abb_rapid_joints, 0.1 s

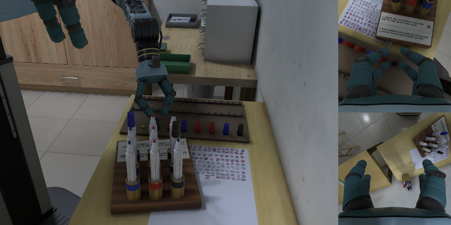R joints 92 36 -66 77 86 -115 -50, 536 -220 1138, 0 0 -100, 0 100 0, 112, tips 19 -66 131, 19 66 131, -19 66 131, -19 -66 131. L joints -10 60 -24 125 46 -47 90, 406 196 822, 44 -39 -81, -66 -75 1, 22, tips 19 19 131, 19 -19 131, -19 -19 131, -19 19 131. Torso joints 723. Base. Camera 822 -383 1241, -47 72 -51, 84 55 0
T_ROB_R: MoveAbsJ [92.2,36.5,-65.9,77.5,86.0,-115.2,-49.5], vmax, fine, tool0;
T_ROB_R: g_MoveTo 111.7;
T_ROB_R: Set_thumb [18.6,-65.9,131.2];
T_ROB_R: Set_index [18.6,65.7,131.2];
T_ROB_R: Set_middle [-18.6,65.7,131.2];
T_ROB_R: Set_ring [-18.6,-65.7,131.2];
T_ROB_L: MoveAbsJ [-9.5,59.5,-24.1,124.6,45.8,-46.7,90.0], vmax, fine, tool0;
T_ROB_L: g_MoveTo 21.6;
T_ROB_L: Set_thumb [18.6,18.9,131.2];
T_ROB_L: Set_index [18.6,-18.9,131.0];
T_ROB_L: Set_middle [-18.6,-19.0,130.9];
T_ROB_L: Set_ring [-18.6,19.0,131.1];
Set_torso [722.7];
Set_base [0.0,0.0,0.0];

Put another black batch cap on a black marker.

T_ROB_L: MoveAbsJ [-8.9,58.1,-25.5,122.5,45.0,-45.7,88.3], vmax, fine, tool0;
T_ROB_L: g_MoveTo 21.5;
T_ROB_L: Set_index [18.6,-18.5,131.2];
T_ROB_L: Set_middle [-18.6,-19.2,131.2];
T_ROB_L: Set_ring [-18.6,19.1,131.4];
Set_base [-0.1,0.0,0.0];
